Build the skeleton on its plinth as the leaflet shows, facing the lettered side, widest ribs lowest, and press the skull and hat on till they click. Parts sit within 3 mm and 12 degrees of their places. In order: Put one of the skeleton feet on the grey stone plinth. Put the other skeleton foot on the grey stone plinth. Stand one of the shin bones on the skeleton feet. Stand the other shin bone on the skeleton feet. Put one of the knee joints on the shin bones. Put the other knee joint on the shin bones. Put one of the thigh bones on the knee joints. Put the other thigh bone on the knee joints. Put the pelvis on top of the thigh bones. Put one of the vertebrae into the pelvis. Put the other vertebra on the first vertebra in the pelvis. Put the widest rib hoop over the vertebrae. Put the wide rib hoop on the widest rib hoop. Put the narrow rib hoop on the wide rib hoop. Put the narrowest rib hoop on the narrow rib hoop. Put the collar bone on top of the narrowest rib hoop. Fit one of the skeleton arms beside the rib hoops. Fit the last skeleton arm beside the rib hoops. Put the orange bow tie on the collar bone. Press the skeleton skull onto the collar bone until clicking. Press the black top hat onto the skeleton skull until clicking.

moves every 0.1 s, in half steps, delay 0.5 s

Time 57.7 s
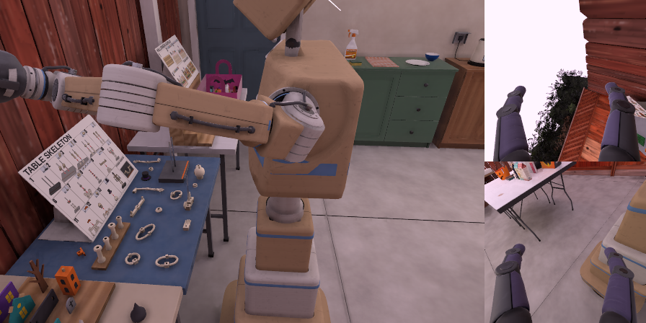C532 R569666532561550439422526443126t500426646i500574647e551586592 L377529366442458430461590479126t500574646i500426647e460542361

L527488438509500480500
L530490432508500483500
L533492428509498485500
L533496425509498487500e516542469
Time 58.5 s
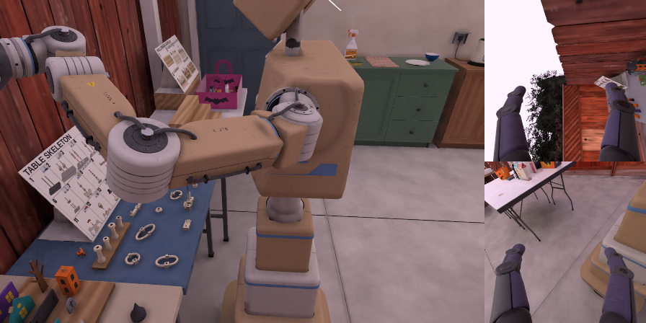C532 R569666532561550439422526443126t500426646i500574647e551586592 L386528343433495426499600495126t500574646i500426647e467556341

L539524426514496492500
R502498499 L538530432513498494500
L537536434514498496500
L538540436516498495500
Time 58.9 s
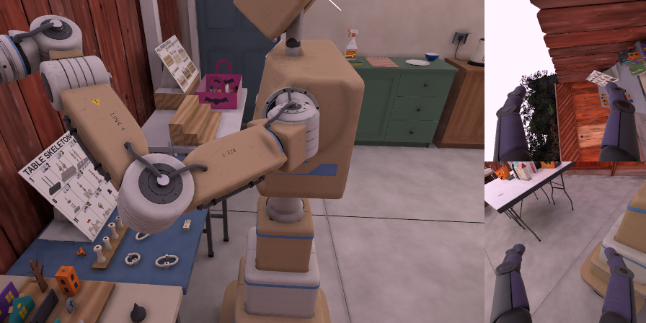C532 R569666532561550439422526443126t500426646i500574647e551587592 L395530324434508425509600503126t500574646i500426647e472569333

L539544438517498497500
L538548443519496500500
L539554445520496502500
L537558446521498503500
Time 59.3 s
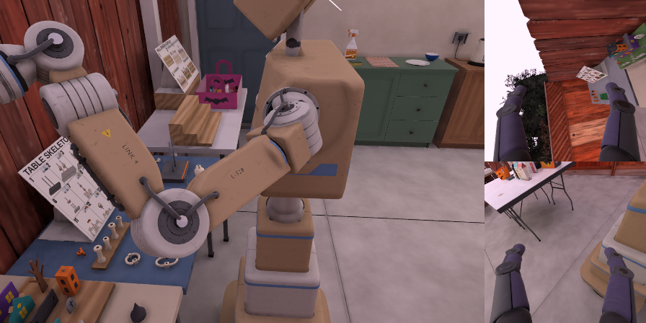C532 R569666532561550439422526443126t500426646i500574647e551587592 L402537311435518426514598512126t500574646i500426647e475576331

L539560450523498507500
L540562454525496513500
L539564457526496519500
L538562460528494525500
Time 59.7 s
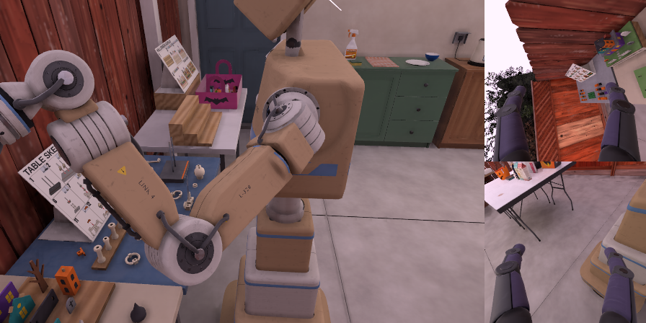C532 R569666532561550439422526443126t500426646i500574647e551587592 L410548297436529429515596525126t500574646i500426647e479587331

L539560464527490532500
L541554467527486540500
L540546473526484542500
L540540477526480545500
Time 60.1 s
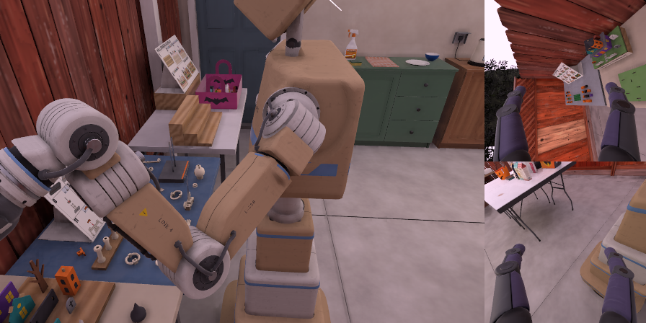C532 R569666532561550439422526443126t500426646i500574647e551587592 L419564285433536435506590544126t500574646i500426647e481603338

L536530482522478543500
L531520485516478537500
L524514490514480529500
L516508492510486520500
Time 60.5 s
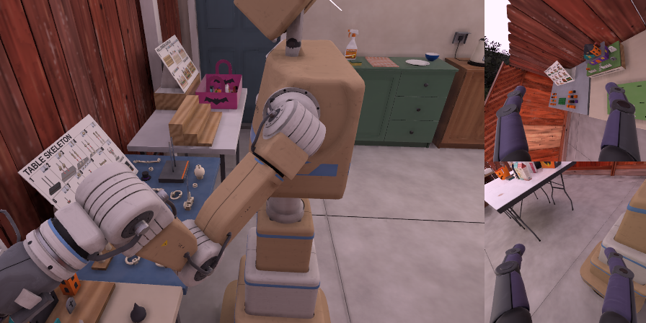C532 R569666532561550439422526443126t500426646i500574647e551587592 L427575279429531437482579559126t500574646i500426647e477611350

L510504494506492513500
L505500497
L502498499501498502500
hold
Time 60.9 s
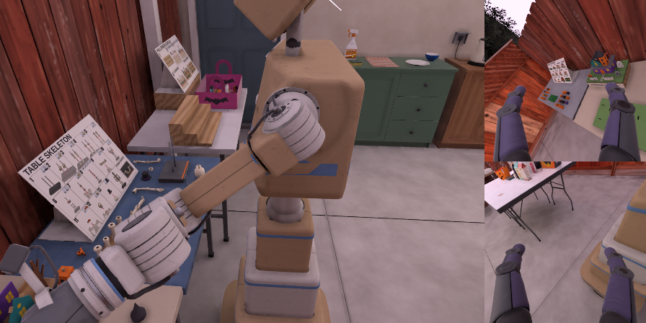C532 R569666532562550439422526443126t500426646i500574647e551587592 L434582275431520430452560564126t500574646i500426647e465607369

hold
hold
hold
L503498501
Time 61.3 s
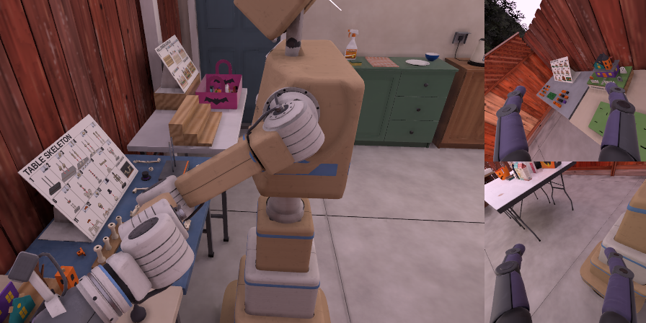C532 R569666532562550439422526443126t500426646i500574647e551587592 L435583274433517427445554564126t500574646i500426647e462602374

L501498502
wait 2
L508500497501496506500e489484512
L514504496505492511500e482470523
L522510493510484520500e479462530
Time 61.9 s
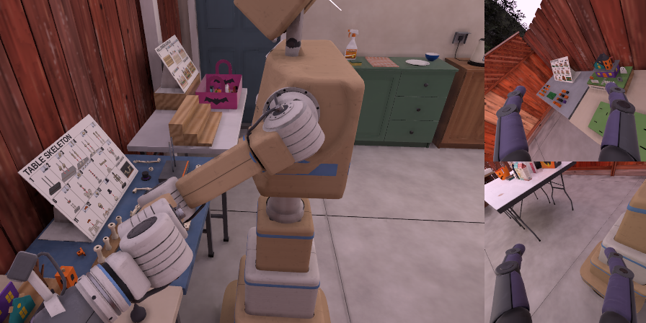C532 R569666532562550439422526443126t500426646i500574647e551587592 L435583274434517427444553564126t500574646i500426647e462603374

L532516492514476529500e480460536
L545524489519464538500e484466543
L555532487525454543500e488468545
L562542490532446539500e489460542
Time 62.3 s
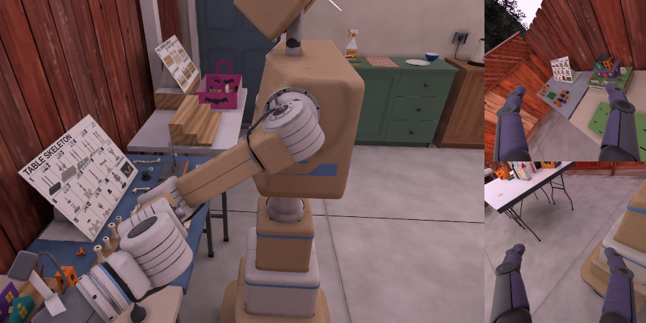C532 R569666532561550439422526443126t500426646i500574647e551587592 L436583274434517427443552563126t500574646i500426647e461602376

L566552492536442532500e486446537
L560564493541446517500e482426513
L555572494547450504500e483414487
L552578493556458488500
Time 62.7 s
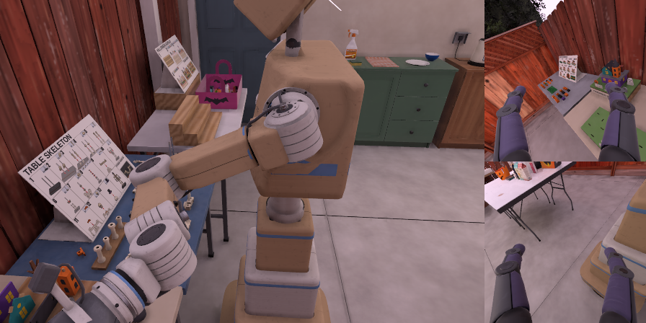C532 R569666532562550439422526443126t500426646i500574647e551587592 L442586272445512417423532556126t500574646i500426647e457593383

L550578493562470478500
L551574494566482473500
L554570499569494471500
L555564506568504474500
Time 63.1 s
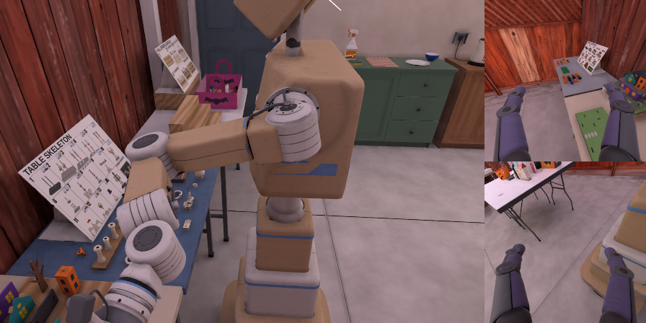C532 R569666532562550439422526443126t500426646i500574647e551587592 L456597270477525406403501524126t500574646i500426647e454583390

L554564511566510480500
L543568513559514489500
L536572515556516496500
L519570519549514503500
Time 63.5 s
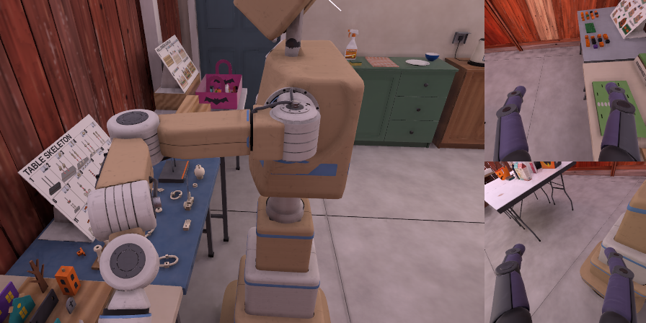C532 R569666532561550439422526443126t500426646i500574647e551587592 L468618269507568427401512502126t500574646i500426647e453563370

L504564521540512508500
L493546516525508510500
L490530511514506508500
L493514507508502505500
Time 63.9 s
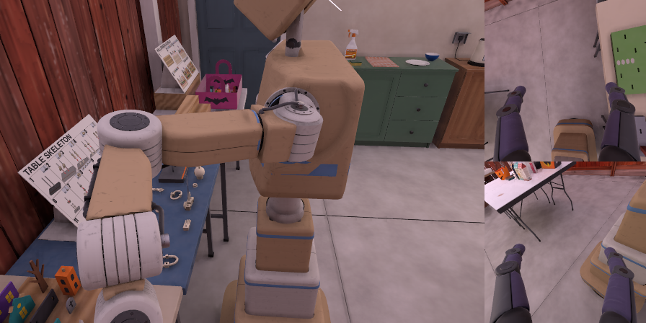C532 R569666532561550439422526443126t500426646i500574647e551587592 L478632272513591460404521516126t500574646i500426647e460558352

hold
hold
hold
B500500497
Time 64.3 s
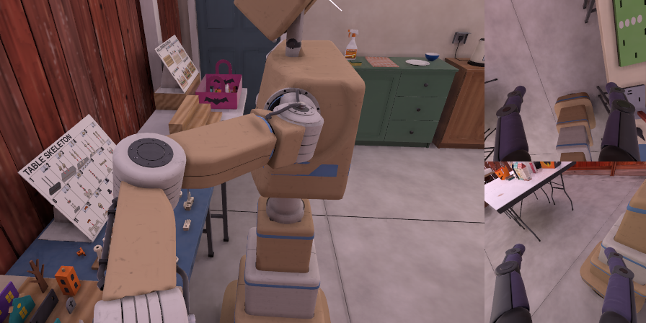C532 R569666532561550439422526443126t500426646i500574647e551587592 L479646277508599488405511530126t500574646i500426647e470560336

B500500491
B500500485
B500500479
B500500473
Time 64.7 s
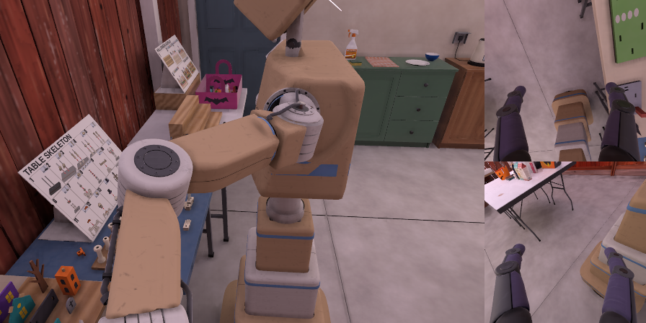C532 R569666532562550439422526443126t500426646i500574647e551587592 L478648278506599491405508531126t500574646i500426647e472561334

B500500467
B500500461
B500500456
B500500452
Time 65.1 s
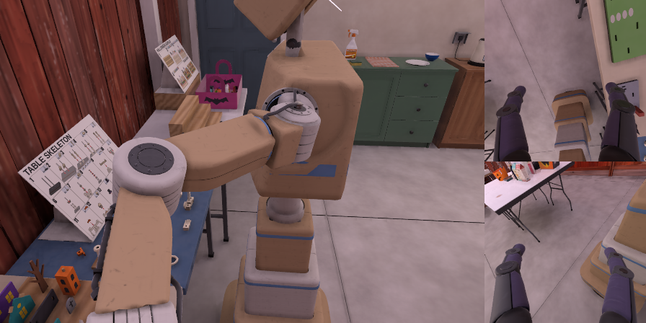C532 R572666531559550437420526446126t500426646i500574647e557587591 L472648280505599491407508535126t500574646i500426647e466561337

B500500446
B500500440
B500500435
B500500432
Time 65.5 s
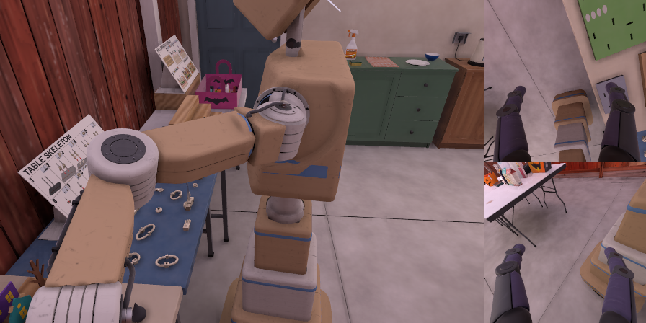C532 R579666527553550432416526453126t500426646i500574647e568587589 L456648286504599490410508543126t500574646i500426647e457561343

B500500429
B500500426
B500500422
B500500421
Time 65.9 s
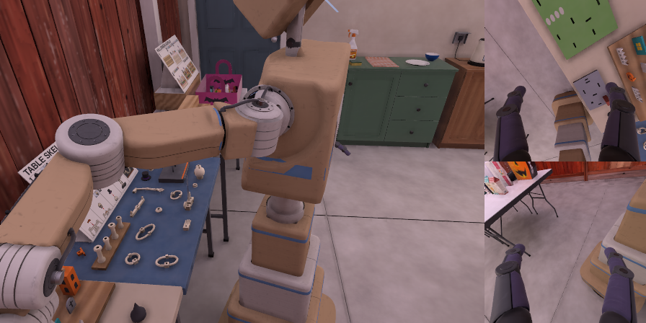C532 R590666519542550424409526467126t500426646i500574647e590587582 L430648301503599490418508557126t500574646i500426647e440561357

B500500420
B500500417
B500500416
B500500417
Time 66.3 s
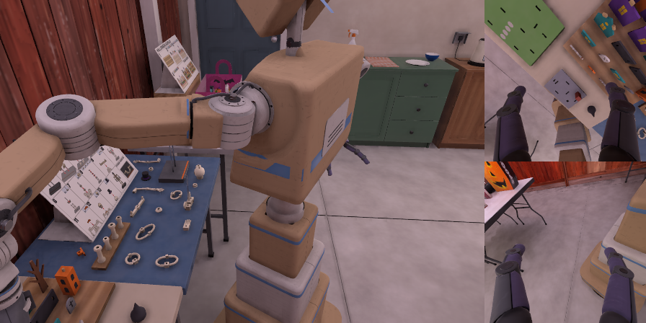C532 R603666506524550417404526488126t500426646i500574647e616587567 L400648327500599489432508573126t500574646i500426647e422561380

B500500414
B500500417
B500500416
B500500418
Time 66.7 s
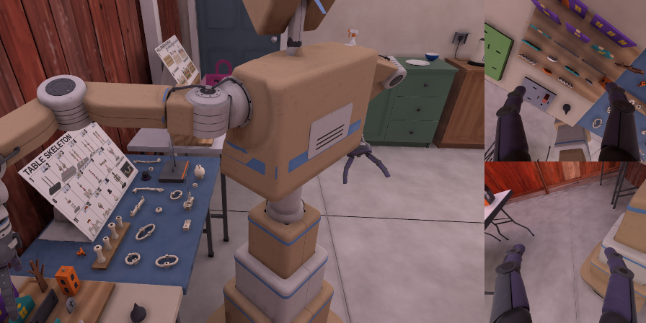C532 R614666487503550414404526512126t500426646i500574647e642587544 L373648365498599490453508588126t500574646i500426647e407561411

B500500421
B500500422
B500500425
B500500428
